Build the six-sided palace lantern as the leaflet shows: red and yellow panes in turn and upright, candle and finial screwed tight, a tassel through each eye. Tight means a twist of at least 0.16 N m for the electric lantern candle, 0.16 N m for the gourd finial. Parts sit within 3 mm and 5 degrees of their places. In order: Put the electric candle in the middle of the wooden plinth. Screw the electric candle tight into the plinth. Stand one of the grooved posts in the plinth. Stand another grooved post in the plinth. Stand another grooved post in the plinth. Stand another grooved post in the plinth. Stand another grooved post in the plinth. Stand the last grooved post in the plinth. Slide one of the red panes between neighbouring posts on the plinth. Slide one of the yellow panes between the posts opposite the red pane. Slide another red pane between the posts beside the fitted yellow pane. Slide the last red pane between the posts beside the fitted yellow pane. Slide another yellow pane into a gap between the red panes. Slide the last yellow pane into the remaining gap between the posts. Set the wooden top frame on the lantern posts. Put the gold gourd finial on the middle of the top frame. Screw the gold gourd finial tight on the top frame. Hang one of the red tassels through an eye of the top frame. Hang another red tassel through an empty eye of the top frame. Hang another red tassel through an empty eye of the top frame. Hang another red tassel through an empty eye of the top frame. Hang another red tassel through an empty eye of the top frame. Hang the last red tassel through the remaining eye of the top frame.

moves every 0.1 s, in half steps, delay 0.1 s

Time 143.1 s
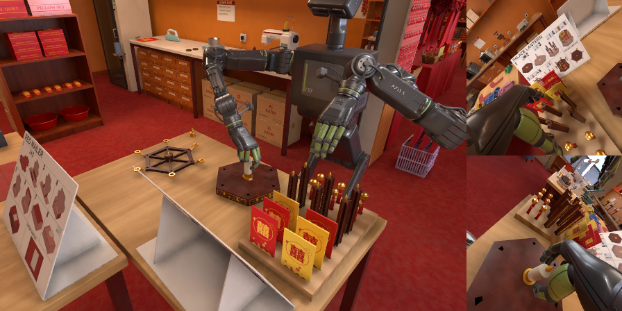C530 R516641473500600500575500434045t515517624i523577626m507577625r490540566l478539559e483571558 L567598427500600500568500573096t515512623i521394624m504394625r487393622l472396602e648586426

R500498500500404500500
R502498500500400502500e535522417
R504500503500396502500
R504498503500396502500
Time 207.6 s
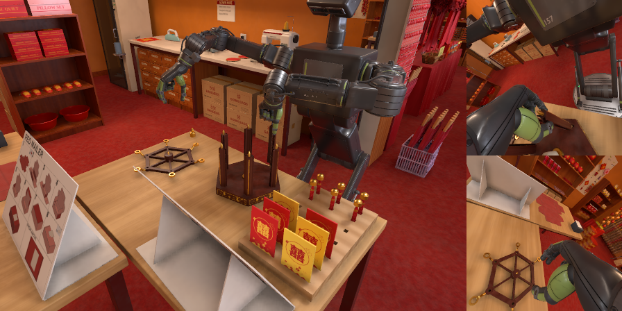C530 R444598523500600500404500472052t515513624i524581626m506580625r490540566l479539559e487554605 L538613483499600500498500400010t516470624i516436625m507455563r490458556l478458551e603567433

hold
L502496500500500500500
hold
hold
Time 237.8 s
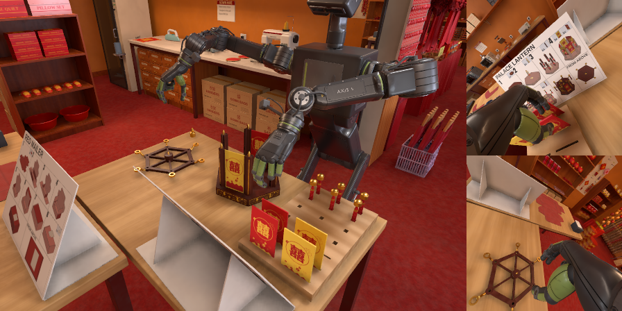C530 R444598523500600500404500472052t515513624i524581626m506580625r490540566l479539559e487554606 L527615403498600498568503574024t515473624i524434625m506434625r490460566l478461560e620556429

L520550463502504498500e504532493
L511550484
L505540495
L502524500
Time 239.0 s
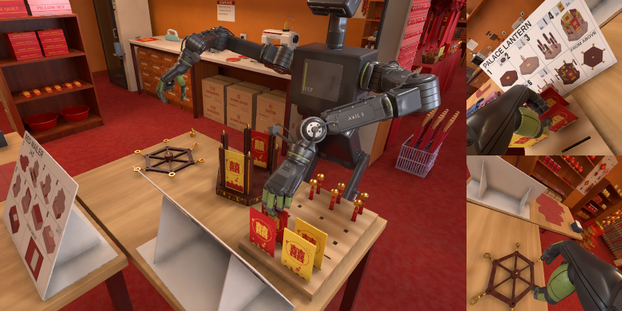C530 R444598523500600500404500472052t515513624i524581626m506580625r490540566l479539559e487554606 L530628395499600500569501572003t517459624i521441625m504442626r490460566l478461560e621562428

Lt499496499i500507498m500506498
Lt499493498i499510498m500507498
Lt499490497i499510497m500508497
Lt499486495i499511496
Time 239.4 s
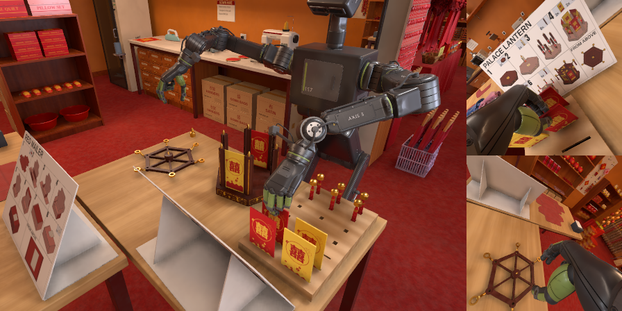C530 R444598523500600500404500472052t515513624i524581626m506580625r490540566l479539559e487554606 L530628395499600500569501572000t516461624i521446625m504446626r490460566l478461560e621562428

Lt500483494i499512495
Lt500479492i499510496m501505497
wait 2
L502496500
L502490500
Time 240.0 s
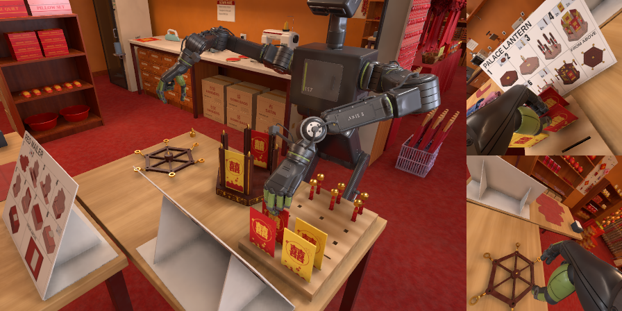C530 R444598523500600500404500472052t515513624i524581626m506580625r490540566l479539559e487554606 L530628395499600500569501572000t516459624i521446626m504445626r490460566l478461560e621562428

L502468500
L504444501
L502418498
L504402499e502458509
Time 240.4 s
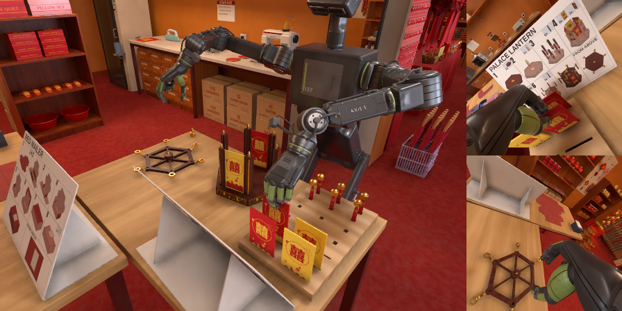C530 R444598523500600500404500472052t515513624i524581626m506580625r490540566l479539559e487554606 L530620395499600500569501572000t516459624i521446626m504445626r490460566l478461560e622560428

L502386500e500450512
L502380502e495454513
L496392507500502500500e491460515
L492412521500506500500e487464516
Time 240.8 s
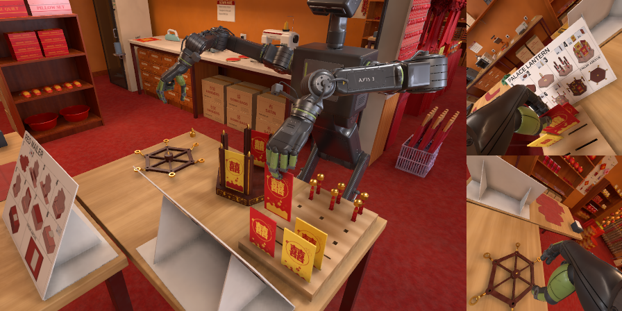C530 R444598523500600500404500472052t515513624i524581626m506580625r490540566l479539559e487554606 L530594396498600500570501572000t516459624i521446626m504445626r490460566l478461560e622548431

L480436547500514500500
L470450569500522500500
L459456592500528500500
L453458603500532502500
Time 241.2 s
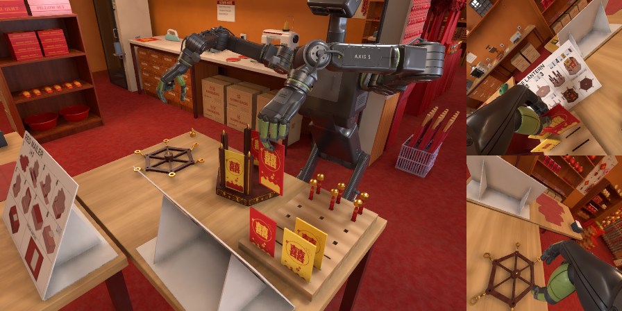C530 R444598523500600500404500472052t515513624i524581626m506580625r490540566l479539559e487554606 L523582410498600500580501560000t516459624i521446626m504445626r490460566l478461560e619543434

L450464608500534502500e466482520
L450470610500534502500e461482523
L449478612500534502500e457490522
L449486612502534502500e451496523
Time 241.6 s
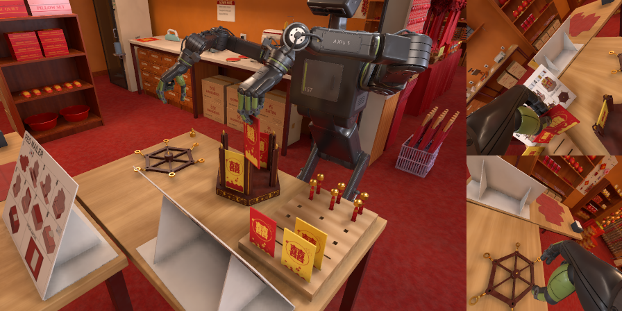C530 R444598523500600500404500472052t515513624i524581626m506580625r490540566l479539559e487554606 L513576431497600500591503541000t516459624i521446626m504445626r490460566l478461560e613540437

L449494614502536502500e448500524
L449498612500536502500e446504528
L452500611500534502500e443506531
L455498605499532504500e442508533
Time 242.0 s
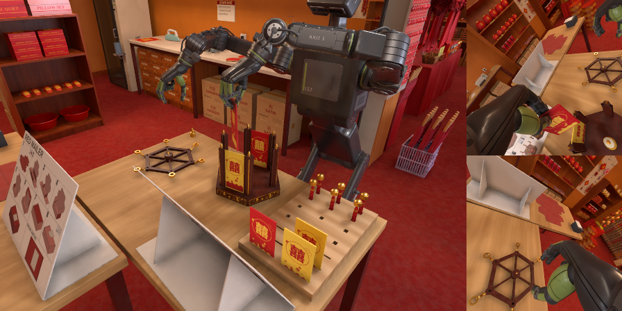C530 R444599523500600500404500472052t515513624i524581626m506580625r490540566l479539559e487554606 L501575455496600500599504516000t516459624i521446626m504445626r490460566l478461560e602539442

L462500588499526504500e451510529
L473508562500520502500e463512521
L487520534
L497528516502506500500
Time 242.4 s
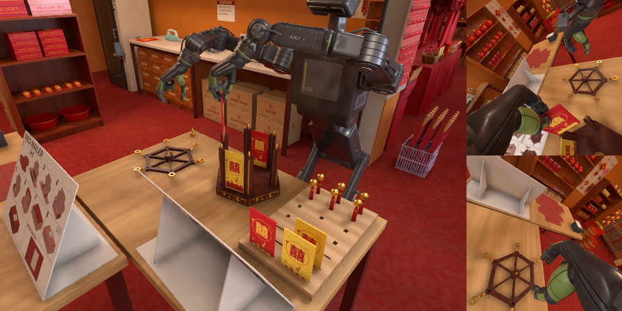C530 R444598523500600500404500472052t515513624i524581626m506580625r490540566l479539559e487554605 L493578472495600500600505498000t516459624i521446626m504445626r490460566l478461560e591541449

L504520503
L504506501
hold
hold
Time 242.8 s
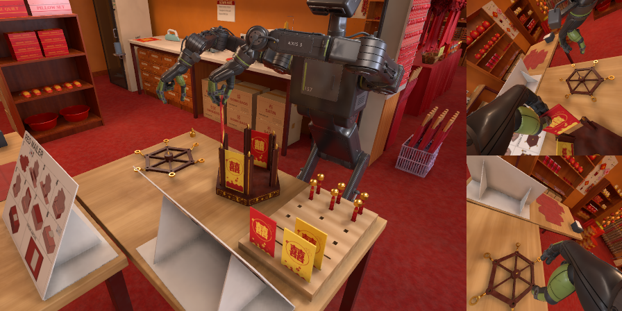C530 R444598523500600500404500472052t515513624i524581626m506580625r490540566l479539559e487554605 L493581473495600501600505497000t516459624i521446626m504445626r490460566l478461560e591543448

hold
L504498499500500502500
L504500499502500502500
L505504497505500503500
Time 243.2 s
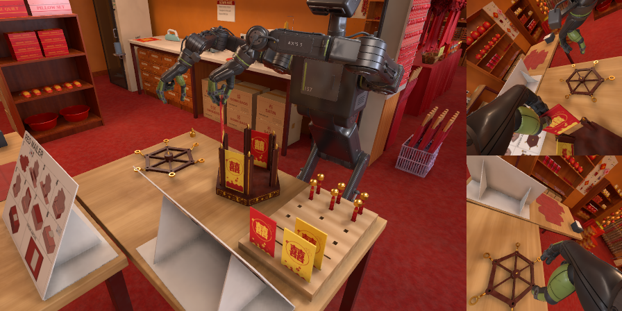C530 R444598523500600500404500472052t515513624i524581626m506580625r490540566l479539559e487554606 L493581473494600501600506497000t516459624i521446626m504445626r490460566l478461560e592543448

hold
hold
L504502503
L504506503
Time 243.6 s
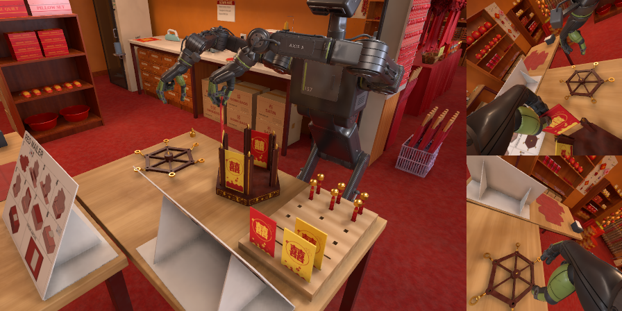C530 R444598523500600500404500472052t515513624i524581626m506580625r490540566l479539559e487554606 L493582472493600503600507497000t515459624i521446626m504445626r490460566l478461560e592544447

L504508501
L504508499
L504508499
L504506501
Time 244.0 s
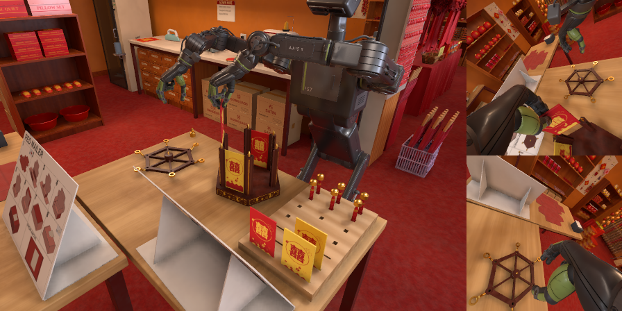C530 R444598523500600500404500472052t515513624i524581626m506580625r490540566l479539559e487554606 L493584472494600503600507497000t515459624i521446626m504445626r490460566l478461560e592545446

L502502500
hold
L504498501
hold
L504502499
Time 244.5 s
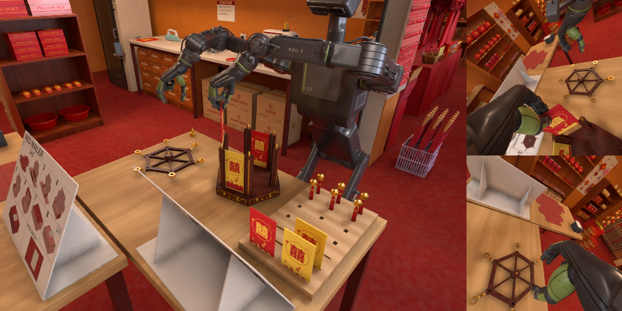C530 R444598523500600500404500472052t515513624i524581626m506580625r490540566l479539559e487554606 L493585473494600503600507497000t515459624i521446626m504445626r490460566l478461560e592545446

L504522499500500502500
L504548499e499518494
L502566500e500526492
L502574500e493532493
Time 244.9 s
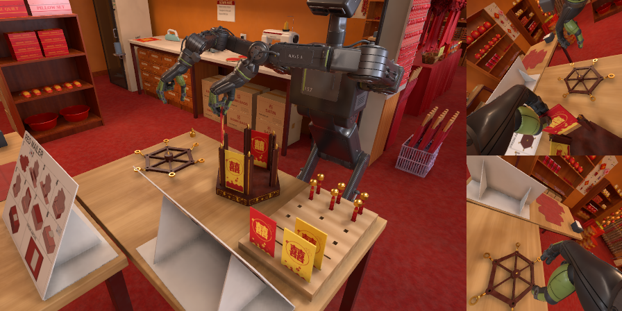C530 R444599523500600500404500472052t515513624i524581626m506580625r490540566l479539559e487554606 L492594472493600503600507497000t515459624i521446626m504445626r490460566l478461560e592549445

L502572500e493534493
L504574499e493536493
L504574499e493536495
L504572499e493534496
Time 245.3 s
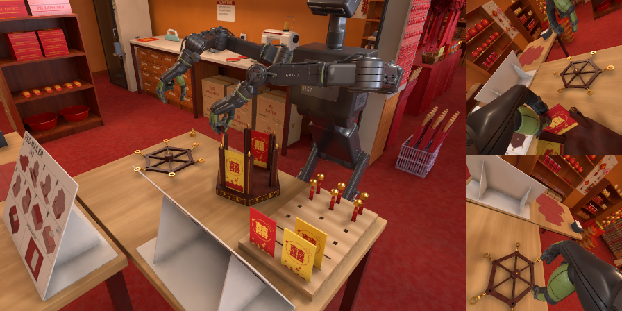C530 R444598523500600500404500472052t515513624i524581626m506580625r490540566l479539559e487554606 L492610472493600503600507497000t515459624i521446626m504445626r490460566l478461560e591556443

L504562503e492530498
L502544502e492524500
L502522500500500502500e496512501
hold
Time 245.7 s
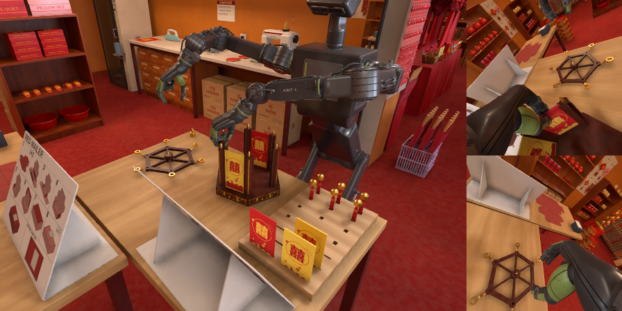C530 R444599523500600500404500472052t515513624i524581626m506580625r490540566l479539559e487554606 L492621472492600503600508497000t515459624i521446626m504445626r490460566l478461560e590560443

L504500499
hold
Lt499498499i500502499m500501500
Lt499499500i500501500m500501500
L504502499t500501500i500499500m500499500
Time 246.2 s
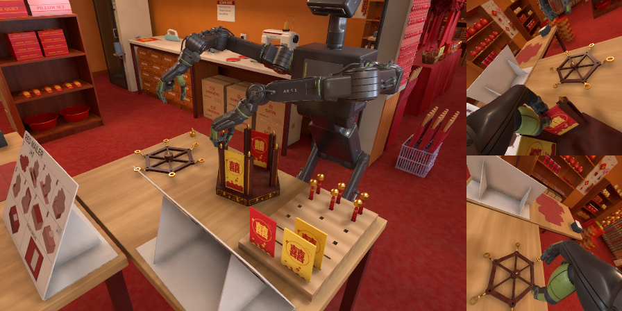C530 R444598523500600500404500472052t515513624i524581626m506580625r490540566l479539559e487554605 L492621472492600503600508497001t515461624i521445626m504445626r490460566l478461560e590560443

Lt500502500i499497500m500497500
L504492501t500504500i499495500m499495500
L502466500t500513499i501488499m500488499
L502442498t500511500i502491500m501491500
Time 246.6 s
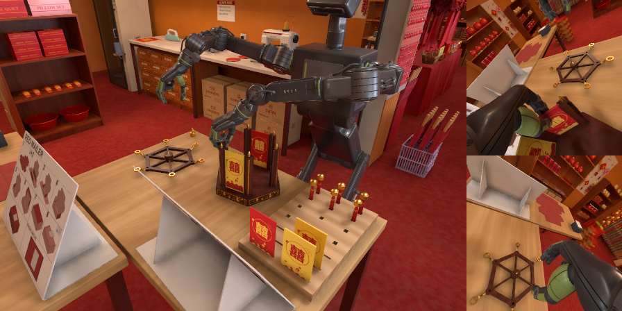C530 R444599523500600500404500472052t515513624i524581626m506580625r490540566l479539559e487554605 L492619472492600503600508497012t515466625i520439626m504439626r490460566l478461560e590559443

L506432491500498500500t500507500i503494500m502495500
L511436478500494498500m502499500
L519456457500488498500e520476492
L525476434500482498500i501500500e529482485
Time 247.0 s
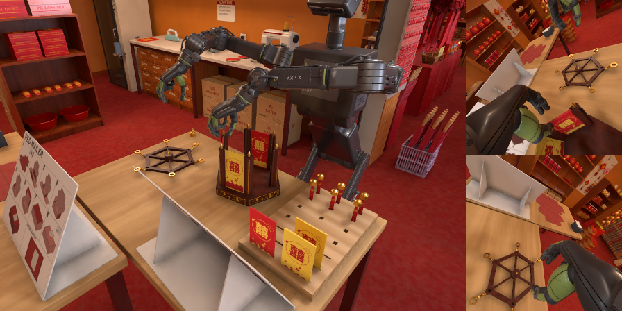C530 R444598523500600500404500472052t515513624i524581626m506580625r490540566l479539559e487554606 L494606467493600503600507502025t515473625i523433626m506433626r490460566l478461560e594554442

L535490407500474498500e535492478
L540496390501470496500e542498476
L541500386500468498500e544500476
L541506386500468498500e537504479
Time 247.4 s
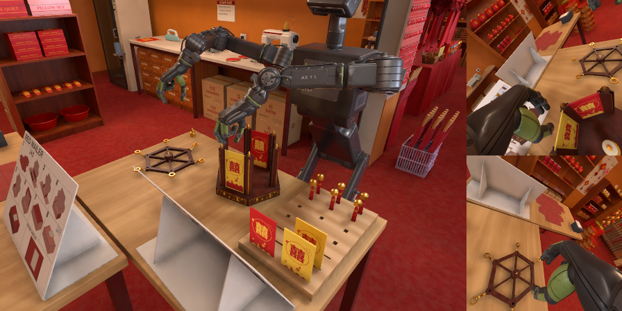C530 R444598523500600500404500472052t515513624i524581626m506580625r490540566l479539559e487554606 L501606445494600502597505523025t515473625i524433626m506433625r490460566l478461560e603553436

L541510386501468496500e532508482
L541514386501468496500e525512485
L541520388498468498500e521514488
L541522386498466498500e516518489
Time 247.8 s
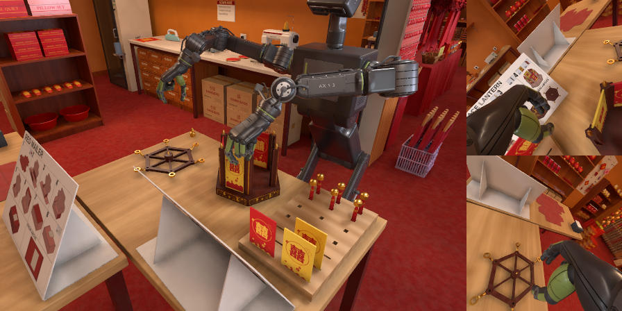C530 R444599523500600500404500472052t515513624i524581626m506580625r490540566l479539559e487554606 L510609420496600502589503545025t515473625i524433626m506433625r490460566l478461560e610555433

L541524388498468498500e510518492
L541524388498468498500
L539526398498470498500
L534528411498474498500
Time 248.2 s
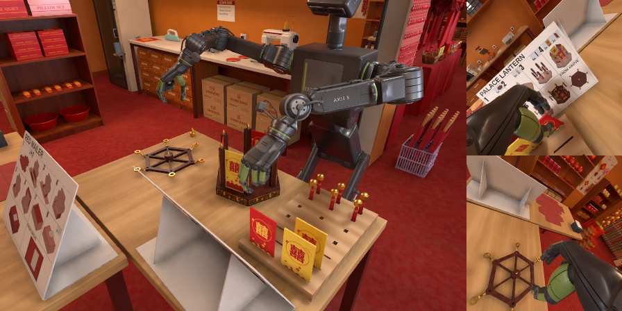C530 R444598523500600500404500472052t515513624i524581626m506580625r490540566l479539559e487554606 L518615396498600501576501565025t515473625i524433626m506433625r490460566l478461560e611559431

L525540438498482498500
L516550460498490500500
L507550483
L505542495500498500500e489518502
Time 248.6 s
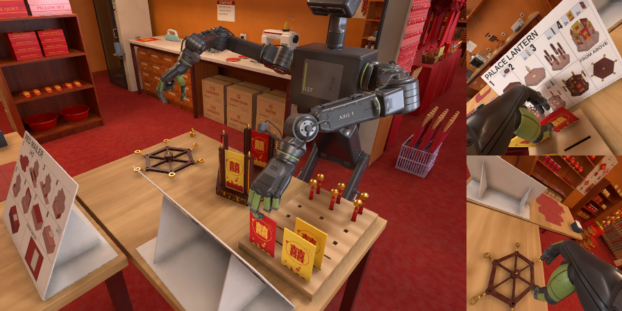C530 R444598523500600500404500472052t515513624i524581626m506580625r490540566l479539559e487554606 L521624387499600500570500572025t515473625i524433626m506433625r490460566l478461560e610564431

L502522500
hold
hold
hold
